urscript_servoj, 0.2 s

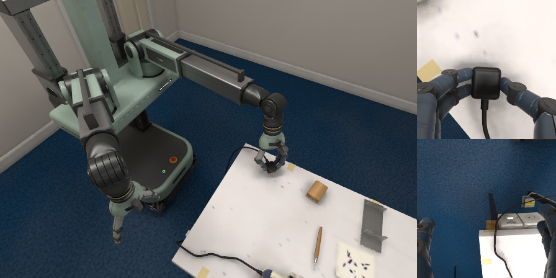R joints 30 108 164 0 -108 -120, 530 -451 873, 0 0 -100, 0 100 0, 126, tips 0 -75 146, 12 74 147, -12 74 147. L joints -13 96 274 9 -79 62, 782 -41 782, 25 -21 -95, -66 -76 0, 29, tips 0 23 144, 12 -24 146, -12 -24 146. Torso joints 429. Camera 827 -564 1524, -32 54 -78, 86 51 0
servoj([0.5311, 1.8837, 0.164, 0.0038, -1.8849, -2.1030]) # right
rq_move(0) # right
set_thumb([0.000, -0.075, 0.146]) # right
set_index([0.012, 0.074, 0.147]) # right
set_middle([-0.012, 0.074, 0.147]) # right
servoj([-0.2332, 1.6794, 0.274, 0.1515, -1.3822, 1.0823]) # left
rq_move(195) # left
set_thumb([0.000, 0.023, 0.144]) # left
set_index([0.012, -0.024, 0.146]) # left
set_middle([-0.012, -0.024, 0.146]) # left
set_torso([0.429])

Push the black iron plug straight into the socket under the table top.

servoj([0.5392, 1.8797, 0.168, 0.0288, -1.8886, -2.1208]) # right
servoj([-0.2337, 1.6903, 0.271, 0.1512, -1.3812, 1.0826]) # left
rq_move(225) # left
set_thumb([0.000, -0.007, 0.130]) # left
set_index([0.012, 0.001, 0.137]) # left
set_middle([-0.012, 0.002, 0.136]) # left
